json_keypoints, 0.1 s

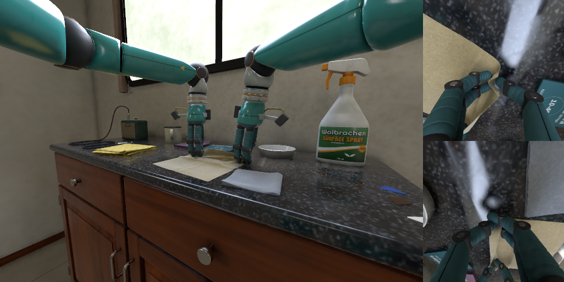R 573 209 837, 8 17 -98, -100 0 -8, 0, tips 0 -1 144, 12 -3 145, -12 4 148. L 578 369 836, -1 -1 -100, 92 39 -1, 6, tips 0 12 144, 12 -12 146, -12 -11 145. Head 33 8. Camera 169 50 942, 83 54 -14, 55 -84 0
{"right": {"points": [564.2, 188.2, 955.1, 583.4, 208.7, 838.0, 563.4, 208.7, 836.4], "thumb": [0.0, -1.0, 143.7], "index": [11.5, -2.9, 144.8], "middle": [-11.5, 3.6, 148.2]}, "left": {"points": [579.2, 369.8, 955.9, 590.0, 373.6, 835.7, 565.6, 363.4, 836.1], "thumb": [0.0, 12.0, 144.3], "index": [11.5, -11.9, 145.7], "middle": [-11.5, -11.0, 145.4]}, "head": [0.578, 0.139]}

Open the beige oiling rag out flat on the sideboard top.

{"right": {"points": [563.1, 191.7, 954.7, 585.3, 209.4, 837.7, 565.4, 209.4, 835.6], "thumb": [0.0, 14.5, 134.7], "index": [11.5, -13.3, 138.8], "middle": [-11.5, -15.4, 137.7]}, "left": {"points": [582.7, 371.9, 952.0, 606.7, 381.6, 831.5, 555.5, 360.2, 832.4], "thumb": [0.0, 27.4, 145.4], "index": [11.5, -25.7, 146.7], "middle": [-11.5, -25.9, 146.4]}}
